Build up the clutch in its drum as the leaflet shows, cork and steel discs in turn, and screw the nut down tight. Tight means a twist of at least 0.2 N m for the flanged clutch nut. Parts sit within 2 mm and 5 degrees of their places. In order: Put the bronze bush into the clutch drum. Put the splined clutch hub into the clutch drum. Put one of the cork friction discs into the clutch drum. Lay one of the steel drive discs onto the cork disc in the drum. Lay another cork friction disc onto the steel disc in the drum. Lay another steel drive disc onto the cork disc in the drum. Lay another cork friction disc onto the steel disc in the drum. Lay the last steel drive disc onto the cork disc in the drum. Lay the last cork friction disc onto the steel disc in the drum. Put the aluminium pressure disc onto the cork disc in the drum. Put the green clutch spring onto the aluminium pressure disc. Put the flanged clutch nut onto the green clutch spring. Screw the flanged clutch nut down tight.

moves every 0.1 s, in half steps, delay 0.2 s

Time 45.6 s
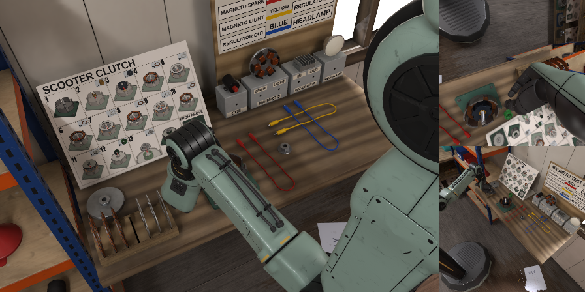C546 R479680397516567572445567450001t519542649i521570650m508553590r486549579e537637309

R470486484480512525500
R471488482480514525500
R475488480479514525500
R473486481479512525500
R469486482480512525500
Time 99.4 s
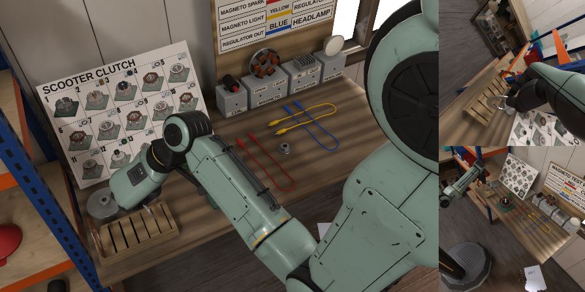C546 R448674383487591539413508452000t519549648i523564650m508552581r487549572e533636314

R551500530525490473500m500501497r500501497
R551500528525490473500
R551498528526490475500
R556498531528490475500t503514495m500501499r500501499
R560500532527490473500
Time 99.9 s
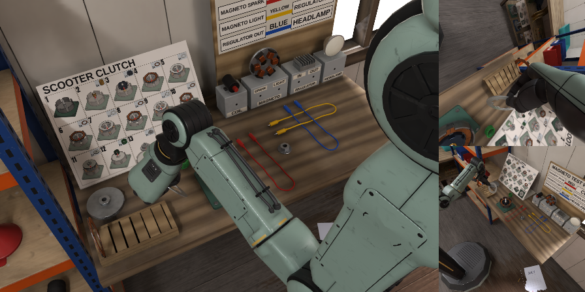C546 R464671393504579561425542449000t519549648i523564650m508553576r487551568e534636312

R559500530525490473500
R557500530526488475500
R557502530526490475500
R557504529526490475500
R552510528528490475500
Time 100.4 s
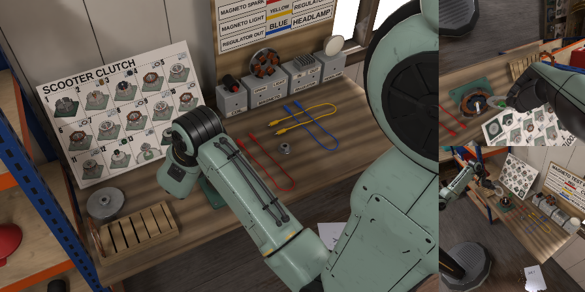C546 R481671402512560579443570456000t520549648i523564650m508554576r487551567e539637307

R545520524528490475500
R530536516526490475500
R515554508526490475500
R505568503526488475500
R499572498523490478500
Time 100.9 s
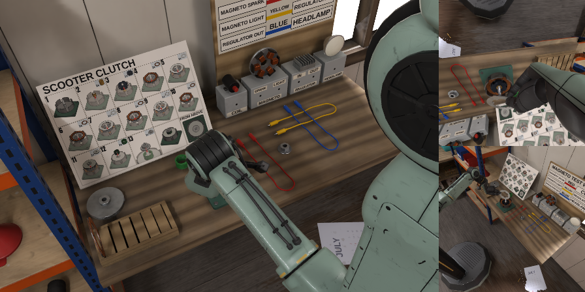C546 R492674409516538591463588470000t520549648i523564650m508554575r487551567e543637301

R497560497515494487500
R498540499505496494500
R500522500
R500510500
hold
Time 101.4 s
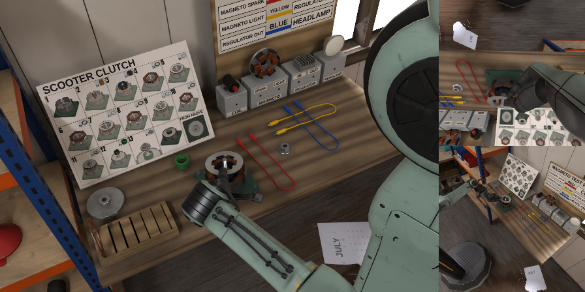C546 R493690410514520597480596483000t519549648i523564650m508554575r487551567e546637299

hold
R500500500t504514495
hold
hold
R501506502504506505500
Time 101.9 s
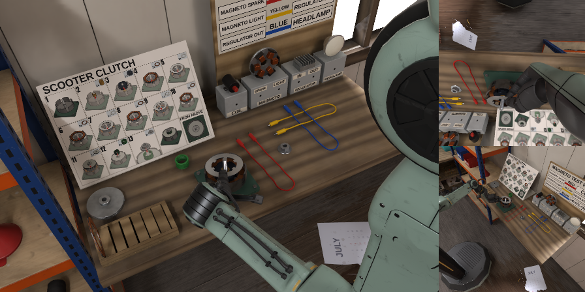C546 R493690410513521597480596482000t520549648i523564650m508554575r487551567e545637299

R499512504504510507500
R499508504502506506500
R499504504
R501502502501502502500
hold
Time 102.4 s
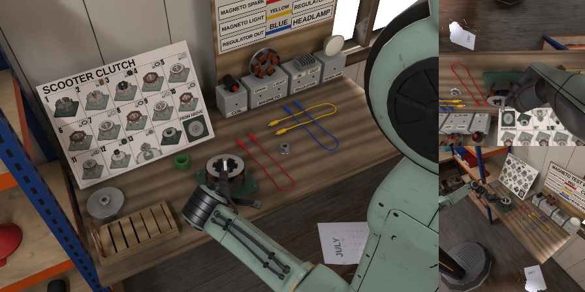C546 R493692411517519597475596485000t520549648i523564650m508554575r487551567e545637300

hold
R496504499501500496500
R495508497501500491500
R496512499
R498514501
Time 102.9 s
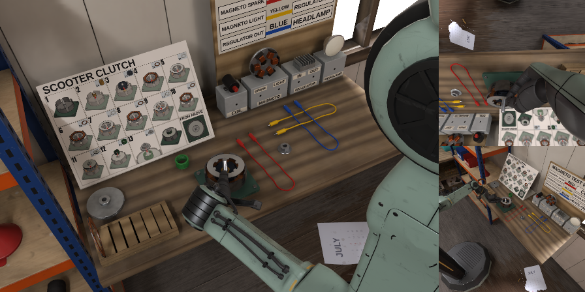C546 R493693411518519597477596486000t520548648i523563650m508554575r487551567e544637301

R498516499t505515495i501489496
R496516499
R496514499
R496510499
R496506499
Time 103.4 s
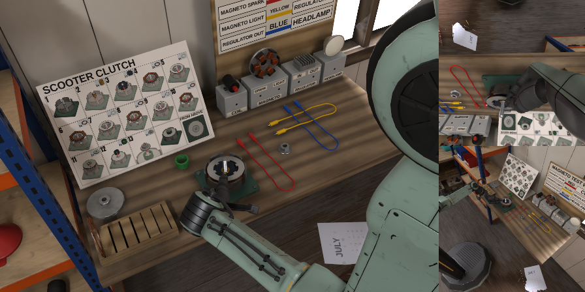C546 R493696411519518597478597486000t520547648i523562650m508554575r487551567e544637301

hold
hold
R494504502493502490500t502508498i500496498
R494502500490502480500t499498500i500501500
R496500501489502476500i500503501
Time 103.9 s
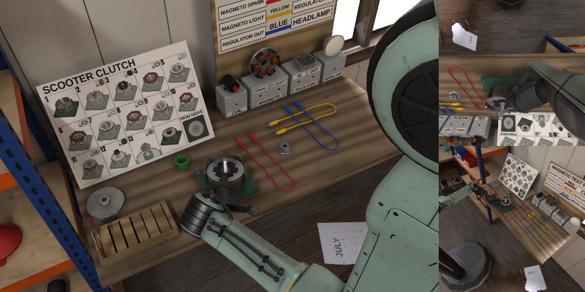C546 R492697411519518596479597486000t521550648i523560649m508554575r487551567e542637303

R496500501487502479500t499497500
R496500495492502488500t500498500i500504501
R496502489
R496502487t500498500i499505500
R497502484t500498500i499506501
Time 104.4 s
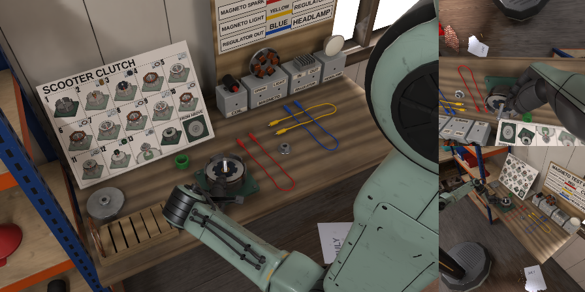C546 R492697410524523594495597477000t520545649i524561649m508554575r487551567e538637307

R497502484t500499500i499506501
R495498485t500501500i499505501
R495480491497502503500t500501500
R494462495492504509500
R492456494489506518500m500500502r500498505
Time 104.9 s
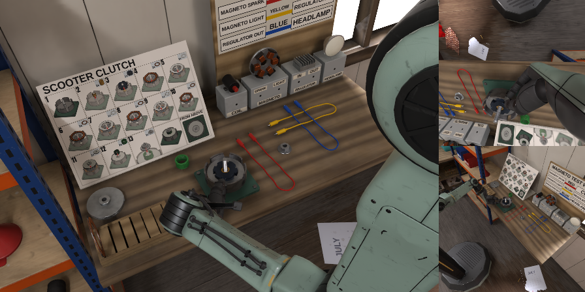C546 R491697406524524594495597477000t520543649i523568650m508554575r487551567e539637306

R488456493484510524500m500498508r500497507
R484458495483510526500m500499506r500497508
R484462496484508524500i499501500m500499509r500499507
R491472497488506516500m500500506r500500505
R498482499495506510500m499500506r500500504
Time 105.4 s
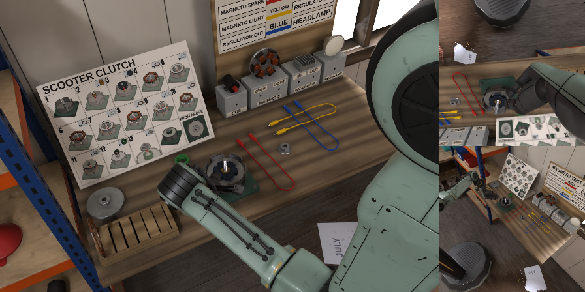C546 R488686404524539589476591466000t520543649i522568650m508553582r487548574e539637305

R500492500497504505500r500500502
Rm500500502
Rm500500501
hold
hold
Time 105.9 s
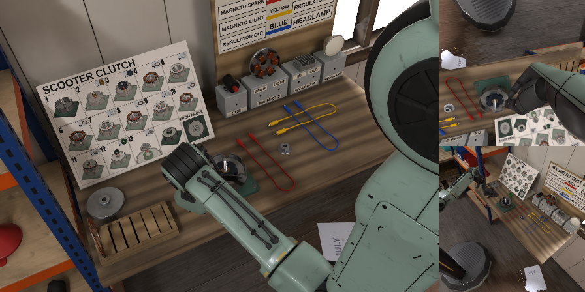C546 R487682403524547585467586462000t520543649i522569650m508553589r487548580e539637306

R478494488495504510500t500498500i500502500
R454490474487506519500
R440488462484508524500
R432486454482510529500
R426486456480510531500
R423486459480510531500
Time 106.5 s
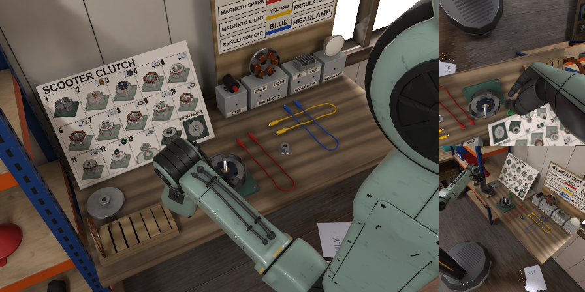C546 R476681396520558579453577457002t520541649i522571650m508553589r487548580e536637308

R420484458480510531500
R418484456478510532500
R418484456478510532500
R418484458480510531500
R423486459480510531500
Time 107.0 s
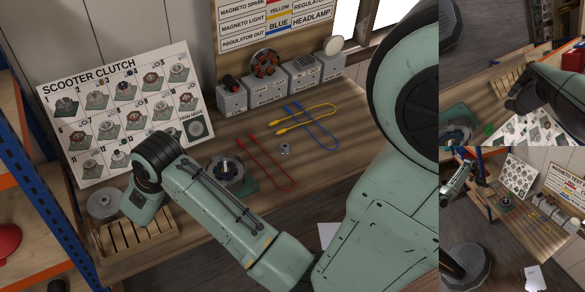C546 R456678385510574566431553451002t520541649i522571650m508553589r487548580e533636311

R424486458478510532500
R427486460480510531500
R429490461480510531500
R439506464480510531500
R453522475482508529500
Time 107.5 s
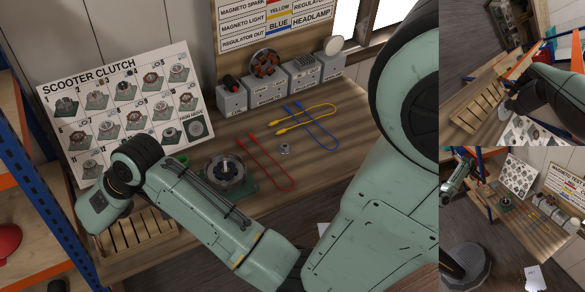C546 R434674372493586551415522452002t520541649i522571650m508553589r487548580e529636312

R472534492489504518500
R489534505496502507500
R496520507
R497506505501500502500
hold
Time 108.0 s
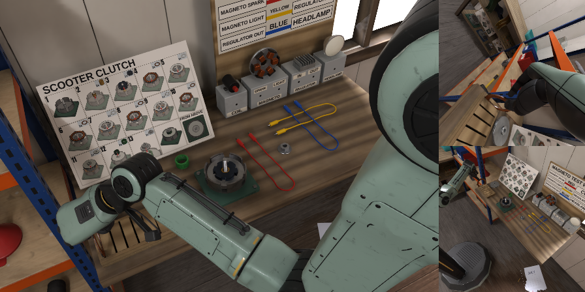C546 R422680367480589541410500456002t520541649i522571650m508553589r487548580e529636312

R500502500
hold
R500500500
hold
hold
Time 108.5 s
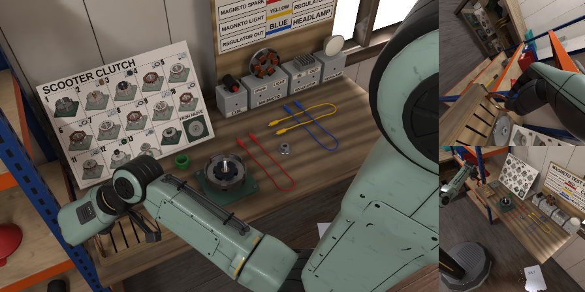C546 R422681368479589541410499456002t520541649i522571650m508553589r487548580e529636312

R497504497
R494510495
R492516500
R494520508
R496516507
R499508504
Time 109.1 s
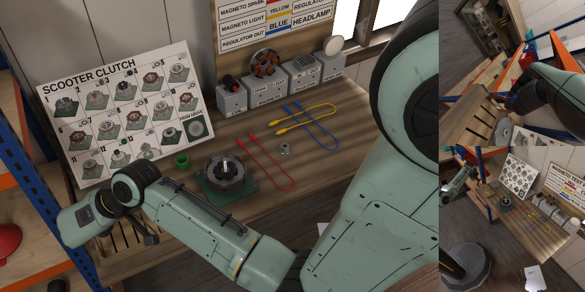C546 R420684367479589541410499456002t520541649i522571650m508553589r487548580e529636312

hold
R501500502
Rt500502500
Rt500505500i500497501
Rt500505500
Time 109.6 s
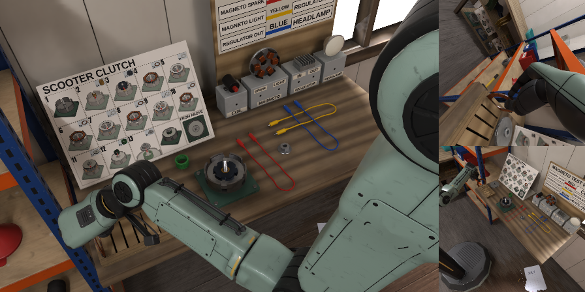C546 R420685369479589541410499456002t520541649i522571650m508553589r487548580e528636313

Rt500505500i501495500
Rt500505500i501493500
Rt500504500i501494500
Rt500505498i501494498m500500499r500500499
R500500500499500498500t501510496i502489495m500500496r500500497
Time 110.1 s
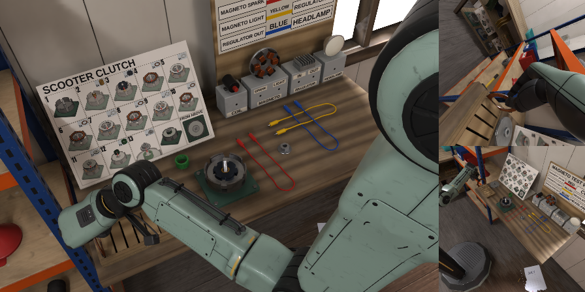C546 R420685369479589541410499456000t520547649i522567651m508553589r487548580e528636313

Rt501516493i502486493r500500496
Rt502516494i502488494m500500496
R500498500t501517494i502484494m500500496r500500496
R500492500t502515495i503483494
R500486500m500500496r500500497
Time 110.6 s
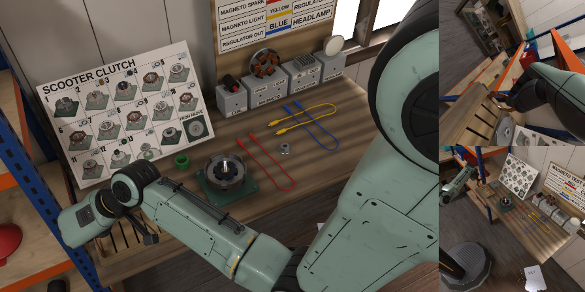C546 R420685369480589541410500456000t520549648i522566650m508553585r487548576e528636313

R500468500502500499500m500500496r500501497
R502450499503498497500
R514444506509496489500m500500497r500501497
R530452516517492480500m500501497r500501497
R552474528520490477500
